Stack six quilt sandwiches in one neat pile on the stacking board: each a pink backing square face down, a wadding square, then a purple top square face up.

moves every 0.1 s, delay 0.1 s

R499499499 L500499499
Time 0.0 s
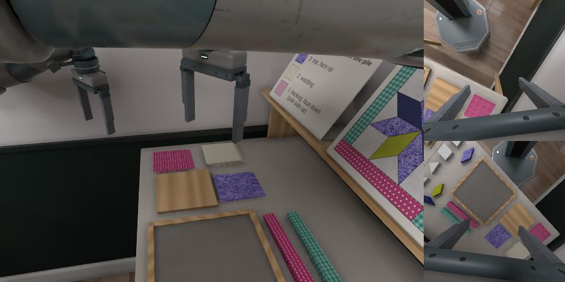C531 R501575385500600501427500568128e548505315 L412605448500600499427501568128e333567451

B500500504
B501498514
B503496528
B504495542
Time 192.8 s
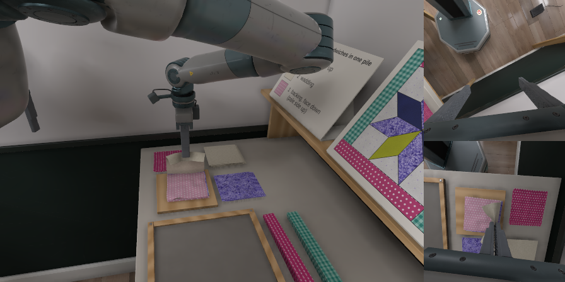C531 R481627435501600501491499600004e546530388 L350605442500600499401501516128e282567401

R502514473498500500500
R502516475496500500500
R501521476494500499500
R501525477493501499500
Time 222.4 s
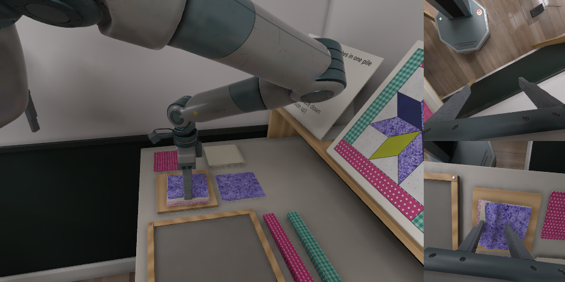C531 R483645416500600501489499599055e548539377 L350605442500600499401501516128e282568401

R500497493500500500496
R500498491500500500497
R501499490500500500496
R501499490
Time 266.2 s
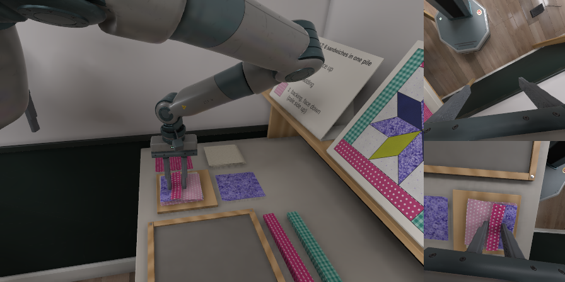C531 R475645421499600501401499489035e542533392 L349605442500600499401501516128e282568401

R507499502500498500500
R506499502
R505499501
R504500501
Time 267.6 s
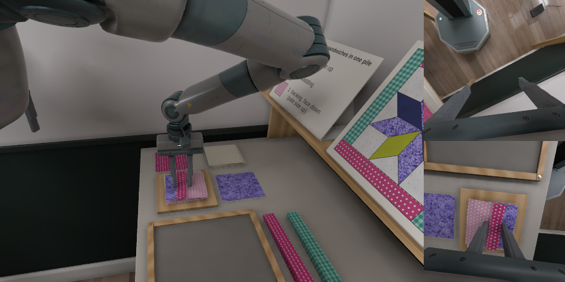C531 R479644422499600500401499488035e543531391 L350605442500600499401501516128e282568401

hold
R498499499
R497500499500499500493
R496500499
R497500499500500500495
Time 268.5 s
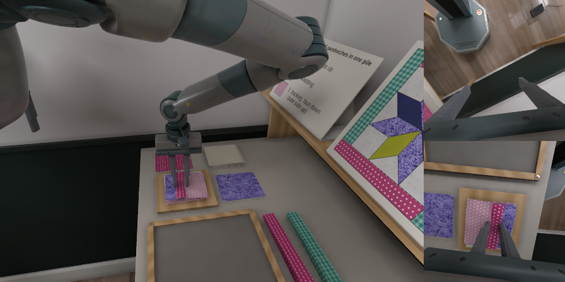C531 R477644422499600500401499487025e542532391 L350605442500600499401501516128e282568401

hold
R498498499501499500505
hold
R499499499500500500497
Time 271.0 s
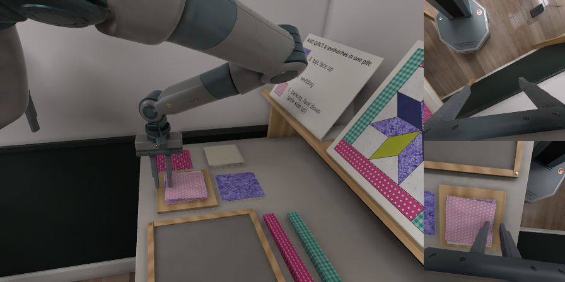C531 R464644421499600500401499487027e535536397 L349605442500600499401501516128e282568401

R500499499
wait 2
R502489500501503500527
R504481500501506500500
R506480501501510500500
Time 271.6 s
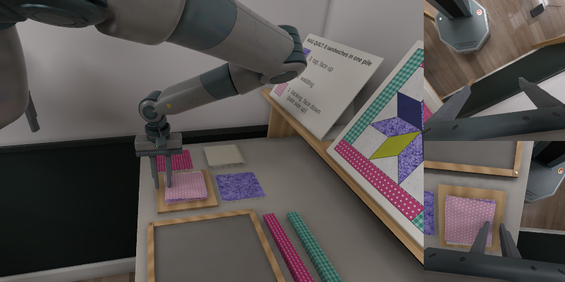C531 R464643421499600501401499489048e536535397 L349605442500600499401501516128e282568401

R509485502500512500500
R511492503500513500500
R512495506500514500500
R513496509500515500500
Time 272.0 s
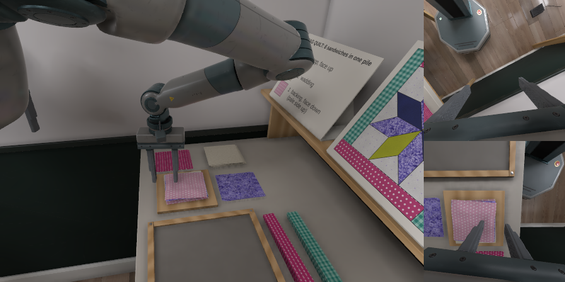C531 R467638422499600501400499501054e539533395 L349605442500600499401501516128e282568401

R515496512500516500500
R517496515500517500500
R519496518500517500500
R521496520500518500500e505493498
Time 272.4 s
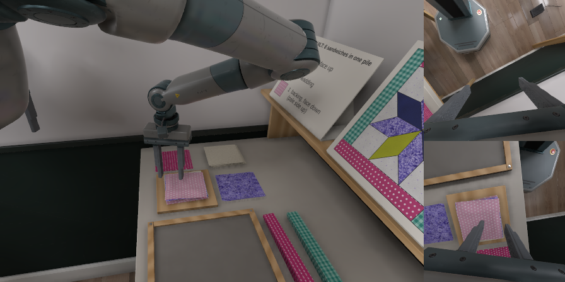C531 R471637426500600501402499519054e541532393 L349605442500600499401501516128e282568401

R523496523500518500500
R524497525500519500500
R524498526500520500500
R524498525500520500500
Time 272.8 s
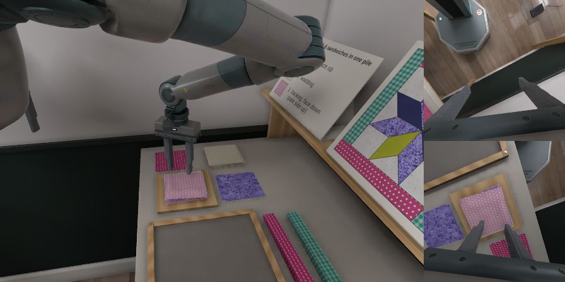C531 R478637433500600501407499538054e542530392 L349605442500600499401501516128e282568401

R525498525501520500500
R526497524501520500500
R526497523501521500500
R527498523501522500500
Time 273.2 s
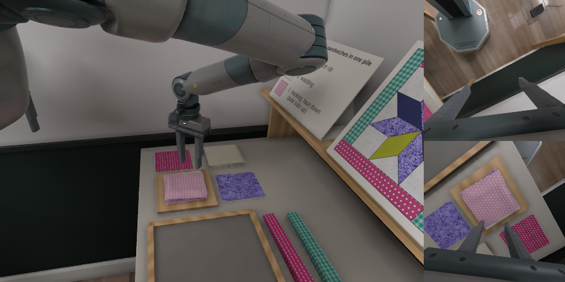C531 R486636441500600501418499557054e544530391 L350605442500600499401501516128e282568401

R528499524500523500500
R530501524500524500500
R531502525500525500500
R531504525500526500500
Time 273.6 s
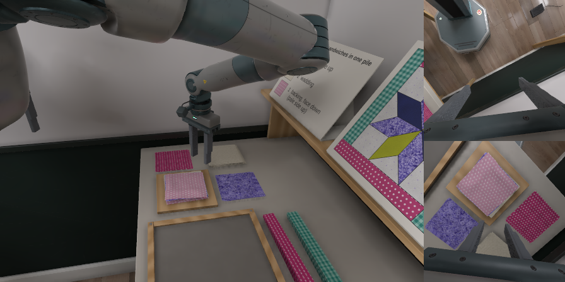C531 R495636449500600501435499576054e544530391 L350605442500600499401501516128e282568401

R530505525501525500500
R529505523501524499500
R527506521501522499500
R525506519500520499500
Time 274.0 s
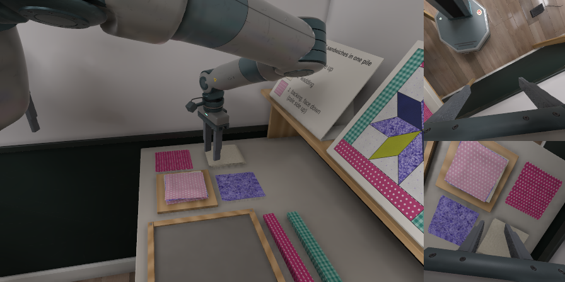C531 R504638457500600501458499591054e543531391 L350605442500600499401501516128e282568401

R522507516500518500500
R518507513500515500500
R515508511501512500500
R511508508501508500500
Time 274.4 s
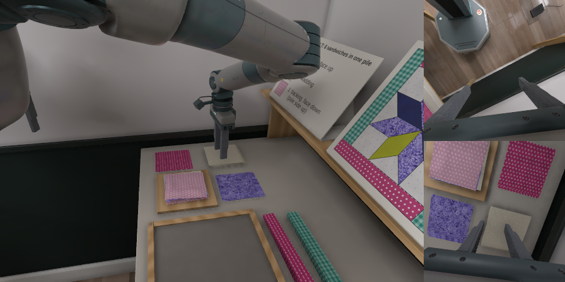C531 R511641463500600500476500597054e540533393 L350605442500600499401501516128e282568401

R509510505501506500500
R506513503
R503515501
R501512500
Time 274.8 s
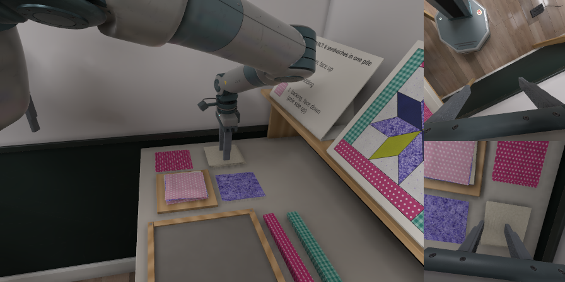C531 R514644465500600501483499598054e539536394 L350605442500600499401501516128e282568401

hold
hold
hold
hold
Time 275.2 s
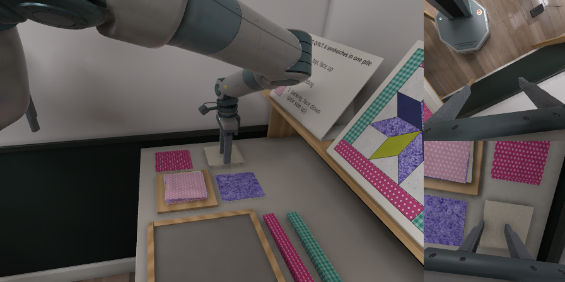C531 R514647465500600501483499599054e538537394 L350605442500600499401501516128e282568401

hold
R499499500
R499500500
R498500501
R498501500
R499500500
R500500499
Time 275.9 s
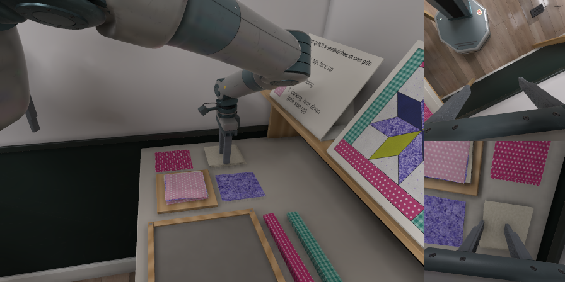C531 R513647465500600501483499598054e538537394 L350605442500600499401501516128e282568401

R500500499
hold
R499500499
R500500500
hold
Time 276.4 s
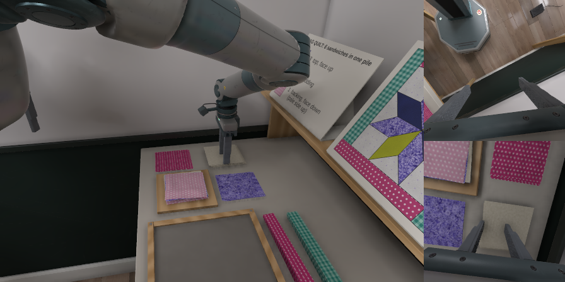C531 R514648465500600501483499599054e537537394 L350605442500600499401501516128e282568401

R500500500
R499500499
R499501499
R500499499
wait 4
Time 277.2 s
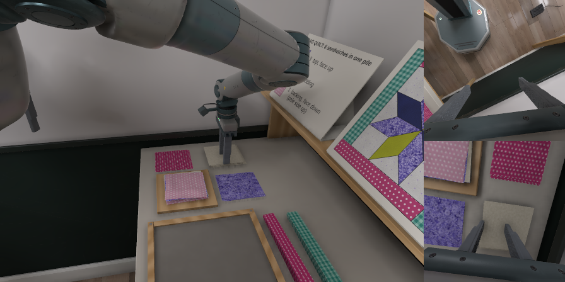C531 R514648465500600501483499598054e537537394 L350605442500600499401501516128e282568401

hold
R499499499500500500490
R499499499500500500490
hold
hold
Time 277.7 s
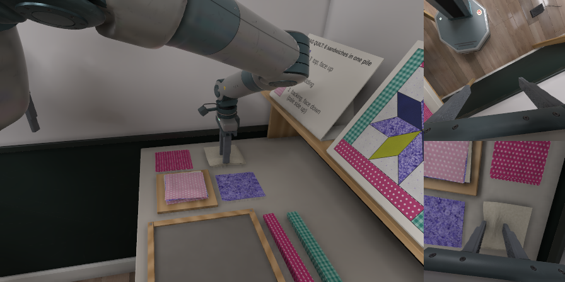C531 R513648465500600501483499599044e537537394 L350605442500600499401501516128e282568401

R500499499500500500492
hold
hold
hold
R500499499500500500490
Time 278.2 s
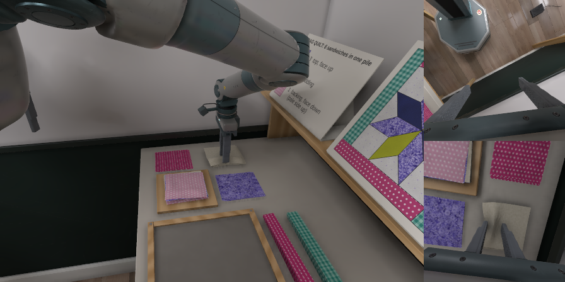C531 R513648465500600501483499598036e537537394 L350605442500600499401501516128e282568401

R500499499500500500490
R500499499500500500491
hold
R500499499500500499492
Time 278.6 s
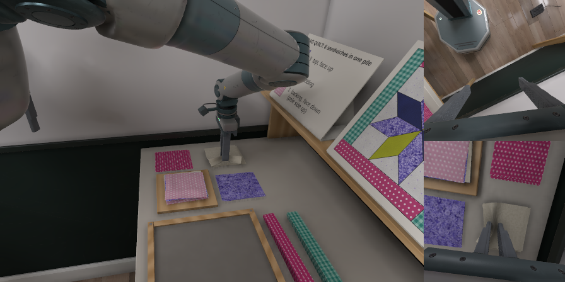C531 R514648465500600501483499598017e537537394 L350605442500600499401501516128e282568401

hold
R499499499
hold
hold
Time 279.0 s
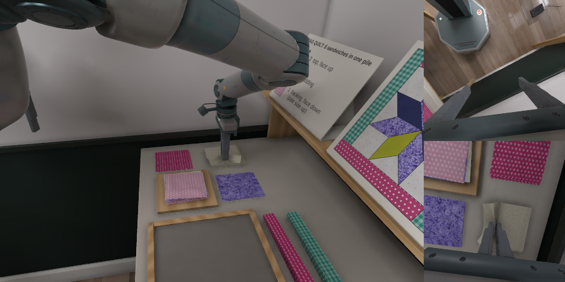C531 R514648465501600501483499599008e537537395 L350605442500600499401501516128e282568401

R500499499500500500495
hold
hold
hold
R500490500500501500500
